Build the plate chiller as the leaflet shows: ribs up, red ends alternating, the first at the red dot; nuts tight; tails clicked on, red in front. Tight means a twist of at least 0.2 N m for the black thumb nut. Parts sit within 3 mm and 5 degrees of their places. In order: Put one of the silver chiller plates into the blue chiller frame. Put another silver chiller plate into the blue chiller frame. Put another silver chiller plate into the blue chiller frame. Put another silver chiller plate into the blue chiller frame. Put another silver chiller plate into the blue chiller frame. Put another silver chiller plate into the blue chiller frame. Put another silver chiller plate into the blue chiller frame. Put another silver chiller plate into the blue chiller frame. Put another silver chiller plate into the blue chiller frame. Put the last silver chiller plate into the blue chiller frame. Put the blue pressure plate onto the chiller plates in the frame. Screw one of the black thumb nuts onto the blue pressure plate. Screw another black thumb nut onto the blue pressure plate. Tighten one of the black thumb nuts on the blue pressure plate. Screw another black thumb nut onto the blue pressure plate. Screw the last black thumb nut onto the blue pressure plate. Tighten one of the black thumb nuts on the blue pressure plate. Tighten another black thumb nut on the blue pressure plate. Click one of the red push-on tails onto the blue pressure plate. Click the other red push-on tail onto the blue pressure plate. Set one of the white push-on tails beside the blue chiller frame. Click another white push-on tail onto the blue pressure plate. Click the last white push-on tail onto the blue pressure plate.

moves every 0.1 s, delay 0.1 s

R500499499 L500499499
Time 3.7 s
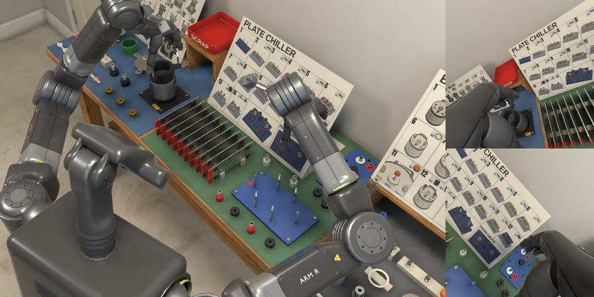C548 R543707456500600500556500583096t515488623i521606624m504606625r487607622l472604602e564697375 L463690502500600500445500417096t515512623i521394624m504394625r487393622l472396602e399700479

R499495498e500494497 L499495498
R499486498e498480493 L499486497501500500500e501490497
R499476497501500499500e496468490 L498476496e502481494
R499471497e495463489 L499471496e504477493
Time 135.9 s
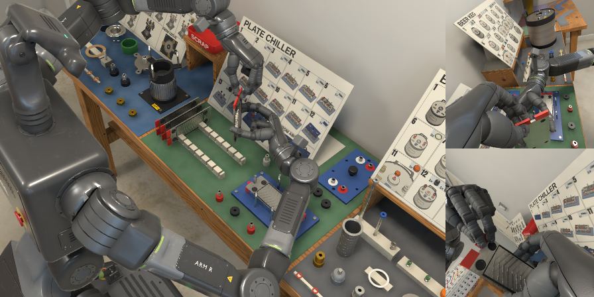C548 R511716474406497535535492593057t516508624i523581625m507580626r490540566l478539560e513733365 L511696476489595471407500536000t515461624i524446625m506447625r490457556l478458551e425668532

Rt500514499i500495500m500497499r500500497
Rt500512499l501500497
Ri499494500m499494499r500500497
Ri499493499r500500497l501500497
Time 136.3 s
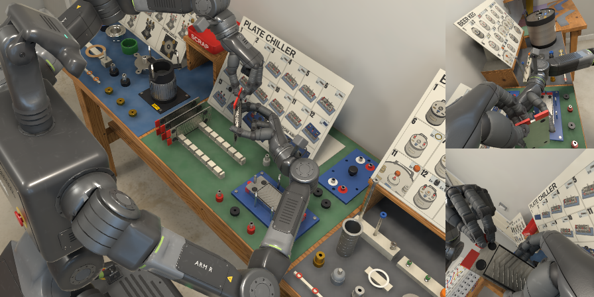C548 R511716474406497535535492593055t515511624i524581626m507581626r490540563l479539557e513733365 L511696476489595471407500536000t515461624i524446625m506447625r490457556l478458551e425668532

hold
Rt501511499m500494499r500500497l500500498
Rt501512499l500500498
hold
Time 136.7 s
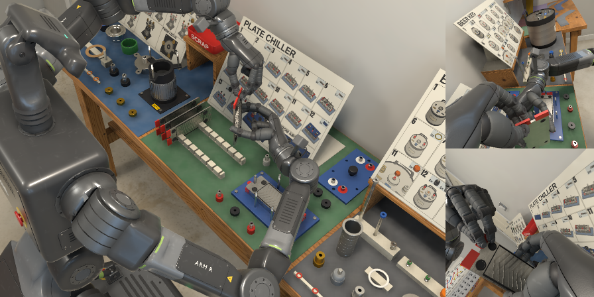C548 R511716474406497535535492593055t515511624i523580625m506580625r490540559l479539554e513733365 L511696476489595471407500536000t515461624i524446625m506447625r490457556l478458551e425668532

Ri500495500r500501497l500501498
hold
L498496500t501494498i499503499m500503499
Rr500501499l500501499 L498493500t500499500i500501500m500501500
L499486500t500501500i500499500m500499500
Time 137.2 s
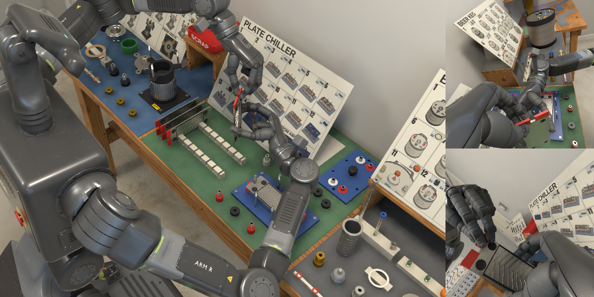C548 R511716474406497535535492593055t515511624i524580625m506581625r490541557l479540552e513733365 L511696476489595471407500536000t515462624i524446625m506447625r490457556l478458551e425668532

L499480500t500502500i500498500m500498500
R499499498499501498500i499494499r499501499l500501499 L499477499t500502500i500497500m500497500
R501501496496503495500 L498479499t500505500i500493500m500494500r500502502l500501502
R504504493493504491500 L495484504501501500500m500494500r500501504l500501503
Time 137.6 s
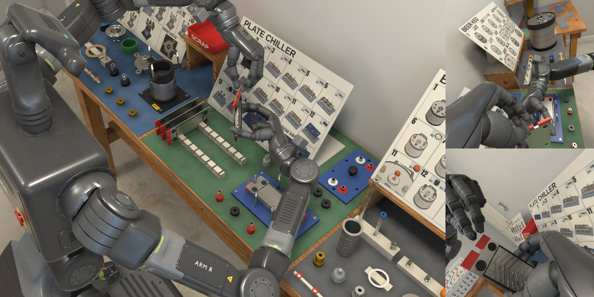C548 R511716473407499536536492593055t515511624i523580625m506581625r490542556l478542551e513732364 L511688476489595471407500536005t515464625i524444626m506444625r490457556l478458551e426664530

R506506490491504487500 L490493513501503500500r500503505l500502504
R508506489490505485500 L485497523501505499500r500501506l501502505
R508507489489506485500 L480499531502507498500l501501503e483504512
R507508489488506485500 L478499536503508498500r500500504l500499503
